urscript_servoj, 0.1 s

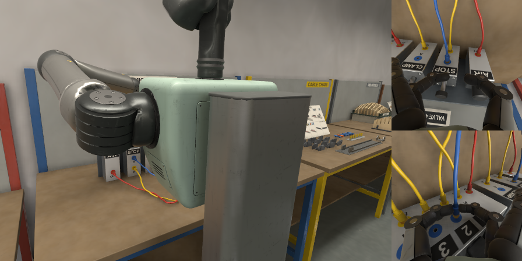R joints 101 52 -122 78 -38 35 39, 643 -289 96, 17 56 -81, -4 82 56, 6, tips 0 -14 127, 23 103 128, 0 10 129, -23 104 128. L joints 109 14 -109 93 -67 -4 80, 626 19 175, 38 -6 -92, 0 100 -6, 25, tips 0 22 128, 23 -102 129, 0 -20 131, -23 -103 129. Torso joints 761. Base. Camera -389 336 527, 80 -55 -25, -56 -83 4
servoj([1.7559, 0.9101, -2.1353, 1.3641, -0.6681, 0.6128, 0.6807]) # right
rq_move(242) # right
set_thumb([0.000, -0.014, 0.127]) # right
set_index([0.023, 0.103, 0.128]) # right
set_middle([0.000, 0.010, 0.129]) # right
set_ring([-0.023, 0.104, 0.128]) # right
servoj([1.9022, 0.2475, -1.9099, 1.6179, -1.1634, -0.0634, 1.3901]) # left
rq_move(205) # left
set_thumb([0.000, 0.022, 0.128]) # left
set_index([0.023, -0.102, 0.129]) # left
set_middle([0.000, -0.020, 0.131]) # left
set_ring([-0.023, -0.103, 0.129]) # left
set_torso([0.761])
set_base([0.000, 0.000, 0.0000])

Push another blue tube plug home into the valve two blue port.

servoj([1.7549, 0.9057, -2.1346, 1.3559, -0.6676, 0.6149, 0.6803]) # right
rq_move(255) # right
set_thumb([0.000, 0.002, 0.117]) # right
set_index([0.023, 0.103, 0.129]) # right
set_middle([0.000, -0.016, 0.109]) # right
servoj([1.9004, 0.2460, -1.9109, 1.6138, -1.1619, -0.0632, 1.3876]) # left
rq_move(204) # left
set_thumb([0.000, 0.022, 0.129]) # left
set_base([0.000, 0.000, 0.0001])
